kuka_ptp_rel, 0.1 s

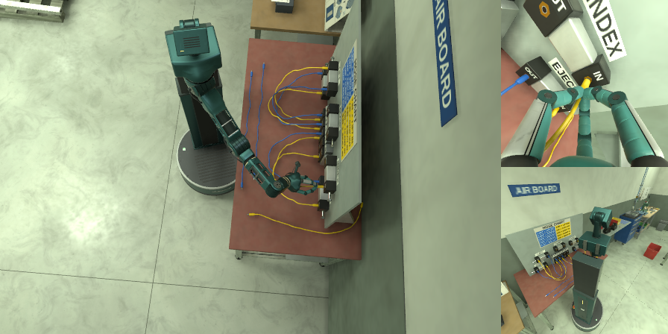R joints -24 46 47 57 -91 -7, 577 433 238, 31 90 -32, 87 -13 47, 0, tips 0 -9 151, 4 2 149, -8 4 150. Torso joints 762. Base. Camera 973 -48 2122, -29 10 -95, 25 97 3

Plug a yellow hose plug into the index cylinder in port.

PTP_REL {A1 -0.09, A2 0.25, A3 -0.63, A4 -0.01, A5 0.28, A6 -0.27}
SET_index({index_x 1.1, index_y 0.5, index_z 1.1})
SET_middle({middle_x -1.1, middle_y 0.5, middle_z 0.6})
